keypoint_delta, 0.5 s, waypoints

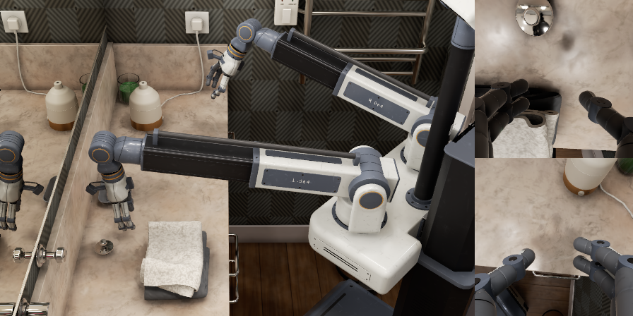R -65 1115 1732, -47 88 2, -17 -11 98, 42, tips 0 -30 145, 12 29 147, -12 29 147. L -282 1208 1225, 17 99 0, -3 1 100, 55, tips 0 37 145, 12 -36 147, -12 -36 147. Camera 1308, 1 63 78, 100 -1 0

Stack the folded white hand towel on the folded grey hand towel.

R500500500499499504501500496t500499500i500500500m500500500 L501501506500499506500500497t500500500i500499500m500500500
